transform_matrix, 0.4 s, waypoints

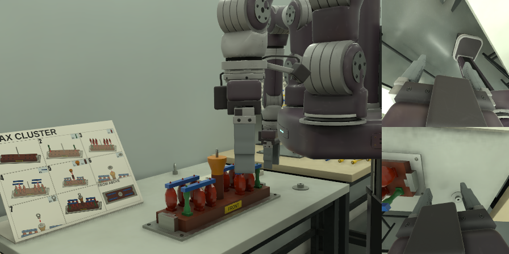R 145 -389 911, 2 2 -100, -37 -93 -2, 72. L 239 408 1094, 1 -1 -100, 0 -100 1, 94. Base. Camera 238 1040 1222, 13 -98 -12, -99 -13 -3
right matrix: 0.931 -0.365 0.021 0.145 -0.365 -0.931 0.018 -0.389 0.013 -0.025 -1.000 0.911; gripper: 0.072
left matrix: 1.000 0.000 0.007 0.239 0.000 -1.000 -0.008 0.408 0.007 0.008 -1.000 1.094; gripper: 0.094
base: 0.000 0.000 0.000

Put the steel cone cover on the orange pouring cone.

right matrix: 0.918 -0.395 0.017 0.061 -0.396 -0.918 0.012 -0.388 0.011 -0.018 -1.000 0.874
left matrix: 1.000 -0.001 0.007 0.239 -0.001 -1.000 -0.007 0.409 0.007 0.007 -1.000 1.093
